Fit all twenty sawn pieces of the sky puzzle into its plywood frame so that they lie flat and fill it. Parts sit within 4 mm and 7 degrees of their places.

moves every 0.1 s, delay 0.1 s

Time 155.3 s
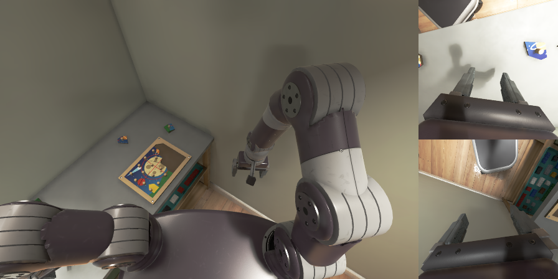C556 R536670327500600500400500506094e541547304 L375694250500600500417500444058e388568252

L494500487
L495500486
L495500486
L494500486
L494500486
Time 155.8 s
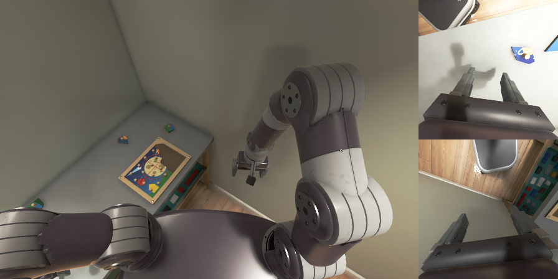C556 R536670327500600500400500506094e541547304 L372695243500600500417500444058e388570246

L494500485
L489500473
L482501460500499501500
L483503460
L488506470
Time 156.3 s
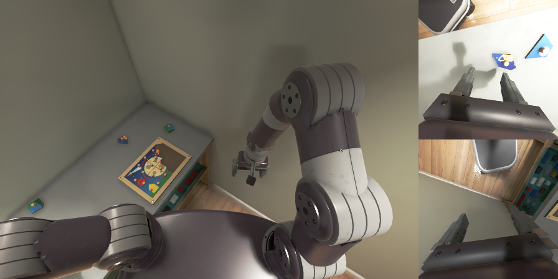C556 R536670327500600500400500506094e541547304 L365695228500600501418500443058e389574236

L493507482
L497506492
hold
hold
hold
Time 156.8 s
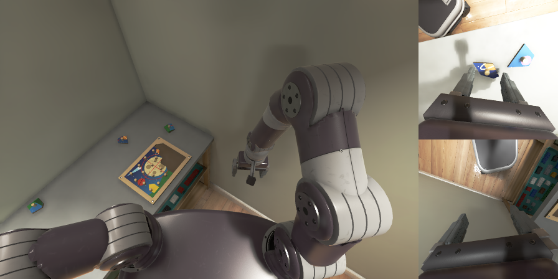C556 R536670327500600500400500506094e541547304 L362698221500600500418500443058e388577233

hold
Le495500500
L500499501
L500500502
hold
